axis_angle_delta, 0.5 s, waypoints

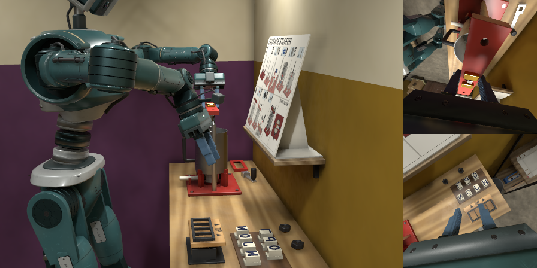R 425 -188 1041, 41 -6 -91, -15 -99 0, 40. L 382 321 1104, 8 -48 -87, 99 17 0, 40. Base. Camera 504 -1284 1326, -10 98 -20, 100 9 -1

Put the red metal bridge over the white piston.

right position: 0.0 0.0 0.0
left position: 0.0 0.0 -0.8; rotation: -0.40 -0.60 0.70 0.3; gripper: 3.0
base: 0.0 0.0 0.0
